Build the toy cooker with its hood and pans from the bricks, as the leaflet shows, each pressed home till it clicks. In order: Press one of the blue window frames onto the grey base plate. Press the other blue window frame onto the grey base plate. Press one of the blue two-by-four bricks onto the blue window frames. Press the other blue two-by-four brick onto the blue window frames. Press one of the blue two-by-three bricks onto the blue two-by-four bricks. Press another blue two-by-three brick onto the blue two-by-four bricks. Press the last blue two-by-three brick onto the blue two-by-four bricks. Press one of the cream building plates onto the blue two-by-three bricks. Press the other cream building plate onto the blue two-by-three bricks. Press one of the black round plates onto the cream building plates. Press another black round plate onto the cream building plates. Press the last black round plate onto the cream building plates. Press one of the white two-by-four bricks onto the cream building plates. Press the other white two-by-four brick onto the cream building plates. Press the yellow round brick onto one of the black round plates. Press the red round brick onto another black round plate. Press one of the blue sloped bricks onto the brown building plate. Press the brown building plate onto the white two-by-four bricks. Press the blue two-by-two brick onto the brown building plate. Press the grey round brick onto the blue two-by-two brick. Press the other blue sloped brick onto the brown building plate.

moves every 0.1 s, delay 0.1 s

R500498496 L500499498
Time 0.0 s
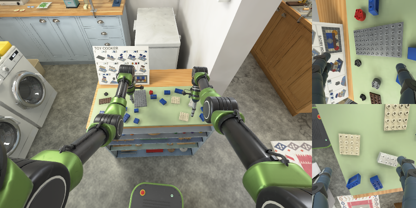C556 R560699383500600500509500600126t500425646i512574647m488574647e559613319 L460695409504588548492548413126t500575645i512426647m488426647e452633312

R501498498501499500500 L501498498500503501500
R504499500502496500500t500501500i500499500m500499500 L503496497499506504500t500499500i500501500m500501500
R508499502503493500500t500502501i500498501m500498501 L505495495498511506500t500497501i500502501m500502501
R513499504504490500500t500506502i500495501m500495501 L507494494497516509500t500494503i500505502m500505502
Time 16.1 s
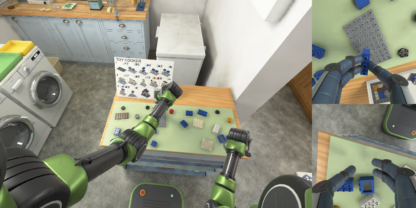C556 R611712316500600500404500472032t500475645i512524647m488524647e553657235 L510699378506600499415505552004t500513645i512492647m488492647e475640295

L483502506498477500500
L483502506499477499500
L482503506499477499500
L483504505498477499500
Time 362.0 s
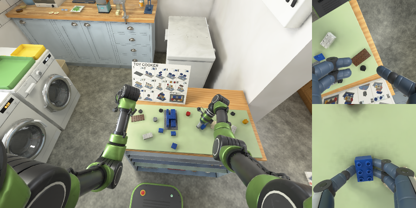C556 R580726359501600501581499559028t500478645i512523647m488523647e571641290 L455687365501600500418501557044t500531629i512470630m488470631e451654273

hold
hold
R499498498
R498496498
R499494498
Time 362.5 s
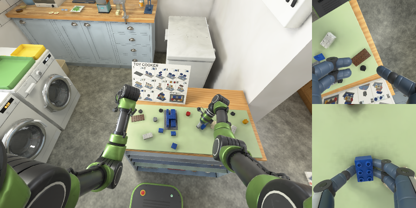C556 R580726359501600501581499559028t500478645i512523646m488523647e571641290 L455687364501600500418501557044t500531629i512470630m488470631e451654273

R500492498
hold
hold
hold
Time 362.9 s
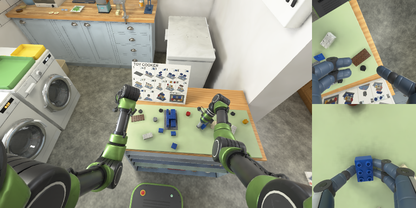C556 R580724358501600500581499559028t500478645i512523646m488523647e570642289 L455687365501600500418501557044t500531629i512470630m488470631e451654273

hold
R493493499500502501500
R485486499500505502500
R473479500500509503500
R464477500500513504500
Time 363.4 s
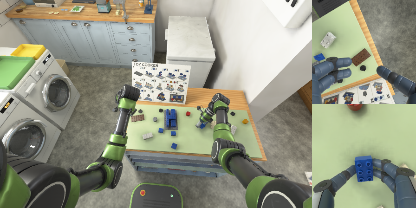C556 R576720359500600500583500555028t500478645i512523646m488523647e569643287 L455687364501600500418501557044t500531629i512470630m488470631e451654273

R457479499499517504500
R453484497499519505500
R452488496499519505500
R452492496499519506500
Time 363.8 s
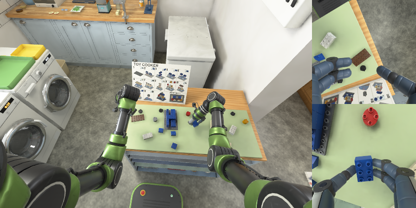C556 R563715359496600500592504539028t500478645i512523646m488523647e565646282 L455687365501600500418501557044t500531629i512470630m488470631e451654273

R452494497499520506500
R451496499498520506500
R451498502498520506500
R453501505498519506500
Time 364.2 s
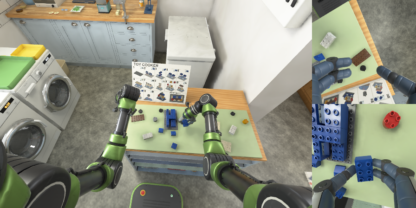C556 R547713358490599500598510517028t500478645i512523646m488523647e560650276 L455687365501600500418501557044t500531629i512470630m488470631e451654273

R460504506498517505500
R469506505499513504500
R482505502
hold
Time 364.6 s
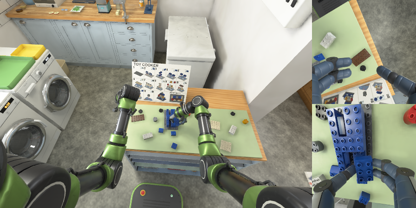C556 R534715360485599500599515499027t500478645i512523646m488523647e557650274 L455687365501600500418501557044t500531629i512470630m488470631e451654273

R498500499500501501500
hold
hold
hold
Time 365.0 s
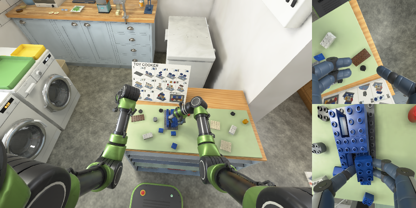C556 R533715360483599500599516497027t500478645i512523646m488523647e557651274 L455687365501600500418501557044t500531629i512470630m488470631e451654273

hold
R497502502501500501500
R496505504500500502500
R495506505500500502500
R497505505500500502500
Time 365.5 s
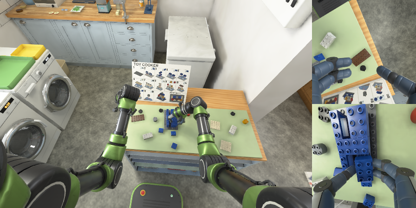C556 R532717362482598500598518497027t500478645i512523646m488523647e557650276 L455687365501600500418501557044t500531629i512470630m488470631e451654273

hold
hold
R500500499
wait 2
R500500499t500512496i500490497m500489496
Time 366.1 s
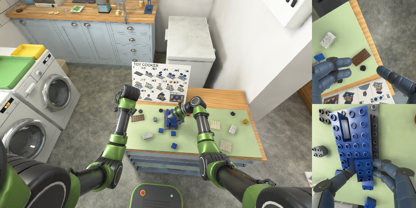C556 R531717363481598500598519497027t500478645i512523646m488523647e557649277 L455687365501600500418501557044t500531629i512470630m488470631e451654273

Rt500520493i500484495m500483494
R500501499t500523490i500481493m500480493
R501501499
R501501498
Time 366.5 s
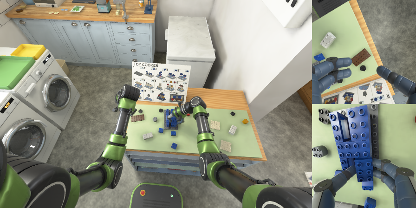C556 R531718363481598500598519497026t500479645i512522646m488522646e557649277 L455687365501600500418501557044t500531629i512470630m488470631e451654273

Rt500517493i500486495m500485495
Rt500506499i500495499m500495499
Rt500499500i500501500m500501500
Rt500498500i500502500m500502500
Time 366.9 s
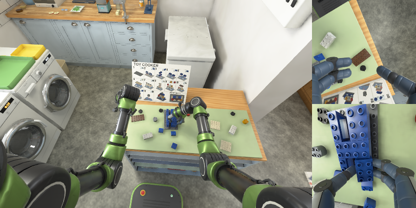C556 R531718362481598500598519497027t500478645i512523646m488523646e557649277 L455687365501600500418501557044t500531629i512470630m488470631e451654273

Rt500498500i500502500m500502500
hold
hold
R500500499
Ri500499500
